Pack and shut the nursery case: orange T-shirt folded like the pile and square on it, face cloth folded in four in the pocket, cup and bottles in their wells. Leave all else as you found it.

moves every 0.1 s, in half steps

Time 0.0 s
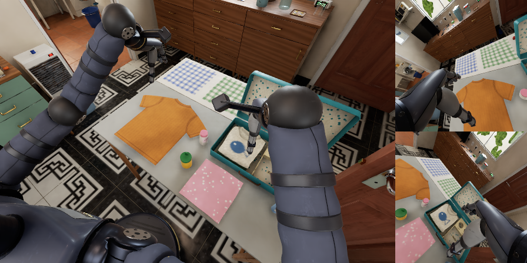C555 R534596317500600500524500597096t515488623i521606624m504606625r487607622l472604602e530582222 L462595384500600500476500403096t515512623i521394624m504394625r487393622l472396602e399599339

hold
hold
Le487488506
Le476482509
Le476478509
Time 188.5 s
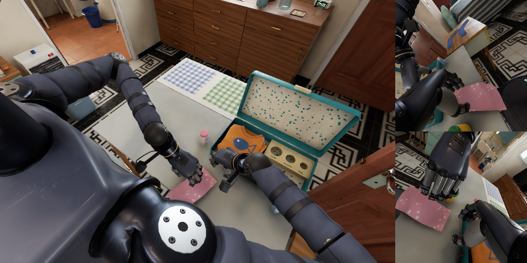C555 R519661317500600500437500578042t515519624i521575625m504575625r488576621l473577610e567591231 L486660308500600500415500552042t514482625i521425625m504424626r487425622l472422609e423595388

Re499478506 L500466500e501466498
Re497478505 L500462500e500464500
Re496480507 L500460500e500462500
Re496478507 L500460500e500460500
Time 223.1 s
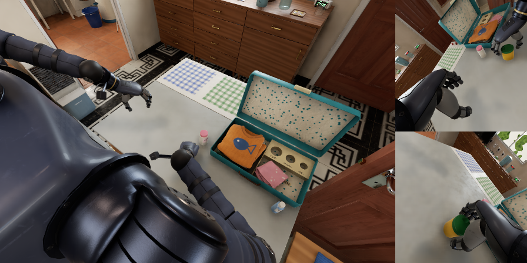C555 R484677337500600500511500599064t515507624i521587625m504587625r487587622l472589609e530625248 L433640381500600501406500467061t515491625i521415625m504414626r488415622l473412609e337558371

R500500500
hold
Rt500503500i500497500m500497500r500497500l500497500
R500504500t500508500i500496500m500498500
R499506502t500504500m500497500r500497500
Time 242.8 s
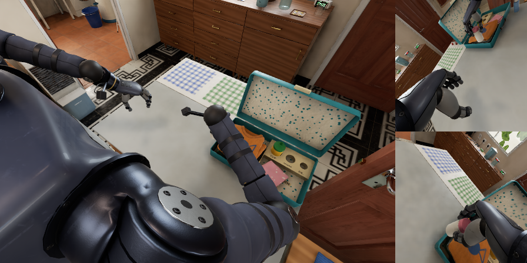C555 R514651361500600500526500596033t515524624i521571626m504574626r488567622l472569610e543614265 L433640381500600500406500467061t515491625i521415625m504414626r488415622l473412609e337558371

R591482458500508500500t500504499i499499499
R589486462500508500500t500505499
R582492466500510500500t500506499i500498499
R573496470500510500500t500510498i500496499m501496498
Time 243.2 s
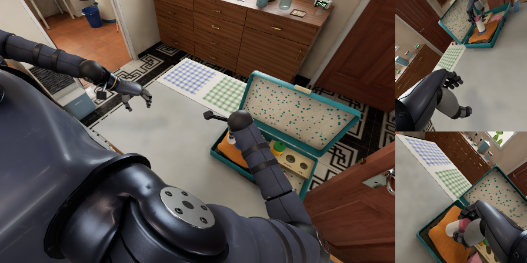C555 R535648352500600500534500594033t515524624i521570625m504574626r488567622l472569610e551608254 L433640381500600500406500467061t515491625i521415625m504414626r488415622l473412609e337558371

R571498474500510500500t501514497i500494499m501495498e525472464
R576500472498510499500m501494498
R580502470498508499500t501514497i500493499
R582502471500508500500
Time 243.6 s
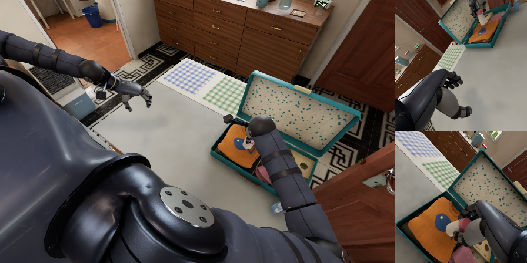C555 R551649346500600499540501592031t515525624i521570625m504574625r488567622l472569610e556602245 L433640381500600500406500467061t515491625i521415625m504414626r488415622l473412609e337558371

R582500471500510500500t500512497
R579500472500510500500t500511498i499495499
R578502473500510500500t500509498m500494499
R577502475500510500500t500508498i499496499
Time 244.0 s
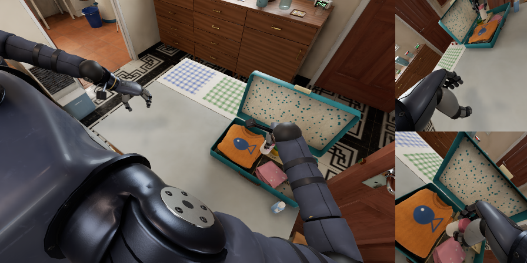C555 R568649340500600499546501589032t515525624i521570625m504574625r488567622l472569610e559597239 L433640381500600501406500467061t515491625i521415625m504414626r488415622l473412609e337558371

R574502480500510500500t500508498i500497499m500495499
R569502484501508498500t500507499
R565502487501508498500m500496499
R559504490500510500500t500509498
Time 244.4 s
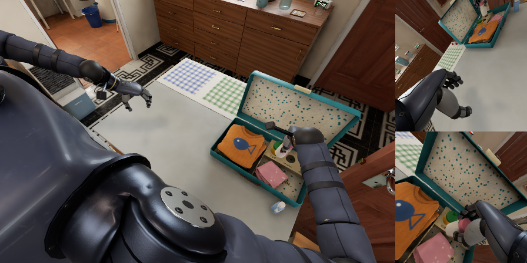C555 R583650337500600500552500585032t515524625i521570625m504574625r488567622l472569610e560594237 L433640381500600501406500467061t515491625i521415625m504414626r488415622l473412609e337558371

R551506495500510500500
R548510505500508500500
R549514512500506500500t500508498i499497500m501495499
R547520515501504498500
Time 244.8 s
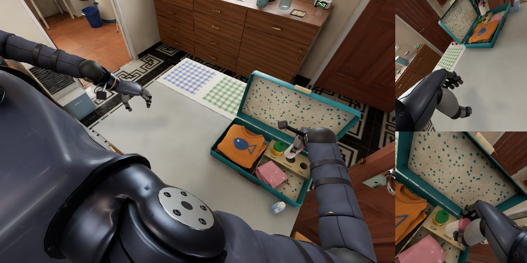C555 R594652338499600500557501582032t515525624i521570625m504574625r488567622l472569610e560595240 L433640381500600501406500467061t515491625i521415625m504414626r488415622l473412609e337558371

R544524516501504498500
R532528512498504499500
R523528509498504499500
R511526504501504498500
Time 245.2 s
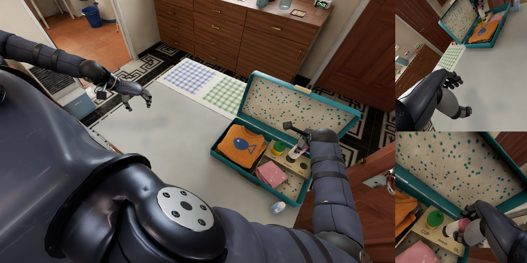C555 R600658341500600499559501581032t515525624i521570625m504574626r488567622l472569610e559597247 L433640381500600501406500467061t515491625i521415625m504414626r488415622l473412609e337558371

R504522500
R502522501t500507498
R504522500t500507499e499500509
R503522499
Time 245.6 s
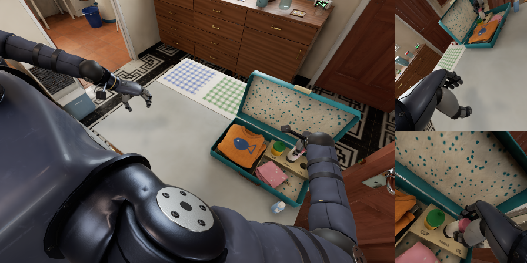C555 R602663341500600500560500580032t515524624i521570625m504574626r488567622l472569610e558598248 L433640381500600501406500467061t515491625i521415625m504414626r488415622l473412609e337558371

R502520501t500509498i500496499
R500514500
R500504500t500508498i500497499
Rt500507499i500498500
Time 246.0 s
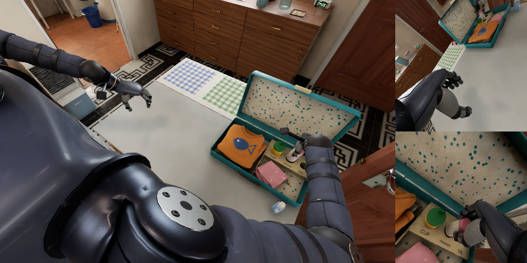C555 R602666341500600500560500580032t515524624i521570625m504574626r488567622l472569610e558599249 L433640381500600500406500467061t515491625i521415625m504414626r488415622l473412609e337558371

Rt500508499i500497500
Rt500510498
R499500497t500509498
Rt500506498i499498499
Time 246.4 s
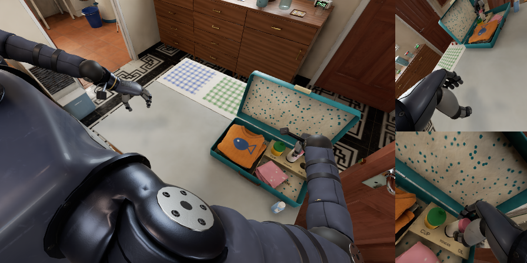C555 R602666341500600500560500580032t515525624i521570626m504574626r488567622l472569610e558599249 L433640381500600500406500467061t515491625i521415625m504414626r488415622l473412609e337558371

R501502498t500504499i499499499m500496499
Rt500503500m500497499
R500504500t500507499i500498500m500496499
R501506498t501512497i500495499m500495498
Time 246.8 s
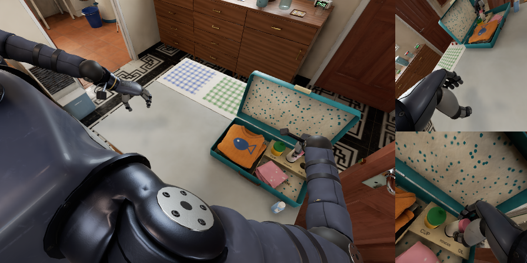C555 R602667341500600500560500580033t515524624i521570625m504574625r488567622l472569610e558599249 L433640381500600501406500467061t515491625i521415625m504414626r488415622l473412609e337558371

R499506497t501513497
R498504499t500511497m500494498r500499500l500499500
R498504499t500509498
R498506499t500510498
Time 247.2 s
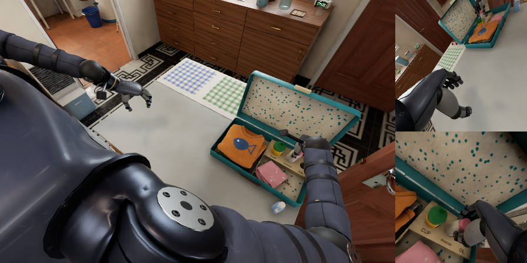C555 R601668340500600500560500580032t516525624i521570625m504574625r488567622l472568610e557600249 L433640381500600501406500467061t515491625i521415625m504414626r488415622l473412609e337558371

R500508500t500511498
R502506501
R500504500
R500500500
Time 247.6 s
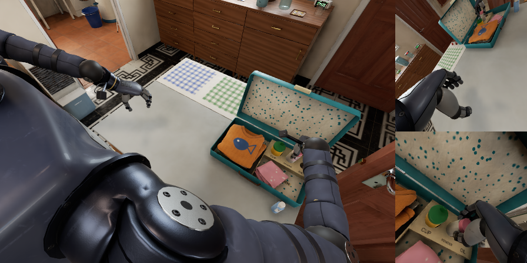C555 R602669340500600500560500580032t516525624i521570625m504574625r488567622l472568610e557600250 L433640381500600500406500467061t515491625i521415625m504414626r488415622l473412609e337558371

Rt500509498i500496500
Rt499508498i500497500
Rm501495499
R500502500t499506499
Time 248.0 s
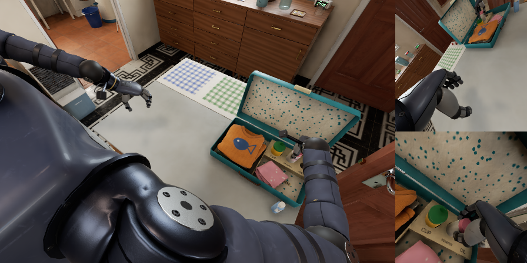C555 R602669340500600500560500580032t515525624i521570625m504574625r488567622l472568610e557600250 L433640381500600501406500467061t515491625i521415625m504414626r488415622l473412609e337558371

R500506500i499498500
R500508500t500505499
R500508500i500499500m500496499
R498508499t500504499
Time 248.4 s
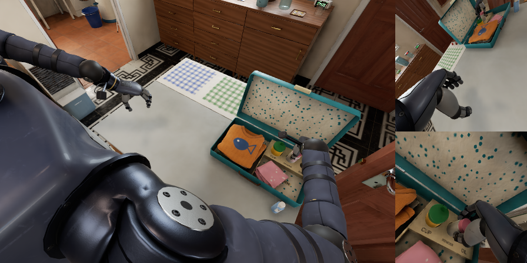C555 R602671341500600500560500580033t515524624i521570626m504573625r488566622l472568610e557601250 L433640381500600501406500467061t515491625i521415625m504414626r488415622l473412609e337558371

R498508499m500497499
R500508500t500503500
R500508500t500505499
R500506500t500506499
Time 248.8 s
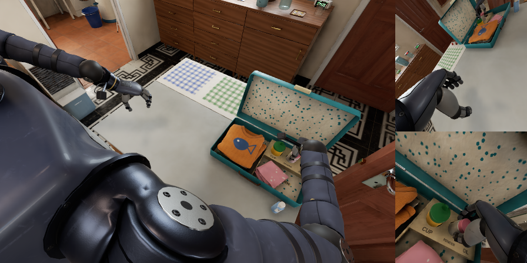C555 R602673341500600500560500580033t515523624i521570626m504573625r488566622l472568610e556602251 L433640381500600501406500467061t515491625i521415625m504414626r488415622l473412609e337558371

R500506500t500505499
R500506500
R501508498
Rt500505499
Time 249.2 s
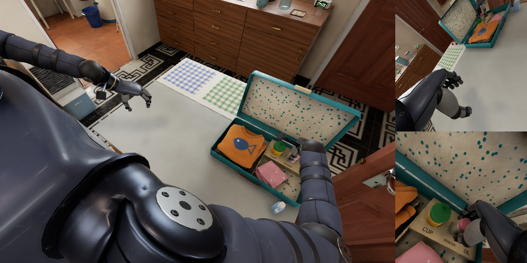C555 R601674341500600500560500580033t516524624i521570626m504573625r488566622l472568610e556602251 L433640381500600501406500467061t515491625i521415625m504414626r488415622l473412609e337558371

Rt499506499
Rt499507499
Rt499508499i499498499
Rt499506499
Rt500502500i500499500m500499500
R499506497t500499500i501501500m500501500r500501500l500501500
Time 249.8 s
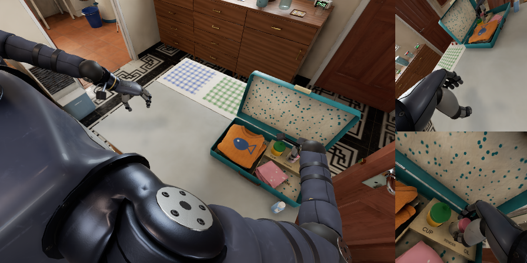C555 R602674341500600500560500580033t516524625i521570625m504574625r488566622l472568610e556602251 L433640381500600501406500467061t515491625i521415625m504414626r488415622l473412609e337558371

Rt500498500i500502500m500502500r500502500l500502500
hold
Ri500501500
Rt500496500i500503500m500503500r500504500l500504500
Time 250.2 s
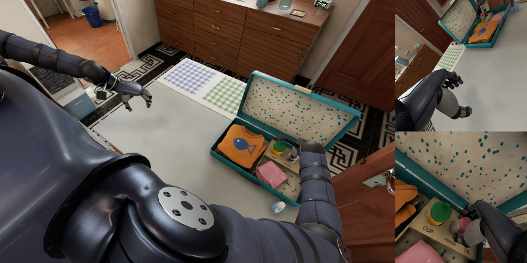C555 R601675340500600500560500580037t516522625i521573625m504576625r488568622l472570610e556602251 L433640381500600500406500467061t515491625i521415625m504414626r488415622l473412609e337558371

R498498499m500501500
Rt500497500m500499500
Rt500498500i500502500r500506500l500506500
Rt500496500i500504500m500502500r500508500l500508500
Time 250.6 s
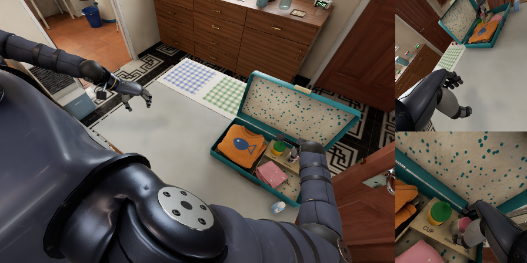C555 R601674340500600500560500580042t516518625i521576625m504576625r488574622l472577610e556602251 L433640381500600501406500467061t515491625i521415625m504414626r488415622l473412609e337558371

R499498502
R497496501
R497490501
R499482497m500501500
